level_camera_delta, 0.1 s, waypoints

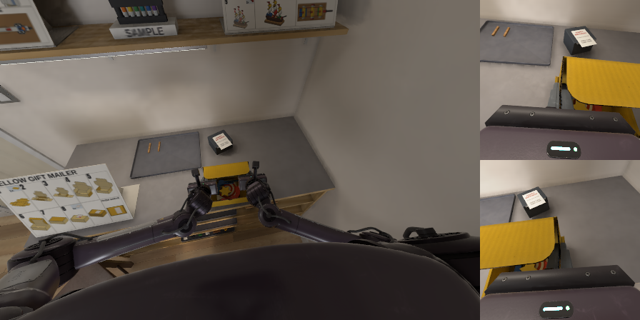R 41 642 379, -10 63 77, 99 1 12, 3. L -158 645 350, -12 63 77, 99 -1 16, 3. Base. Head -9 54. Camera 1606, 0 81 58, 100 0 0

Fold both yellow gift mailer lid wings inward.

R498510490514507505502 L506510492514492498502 B500500500 E499499
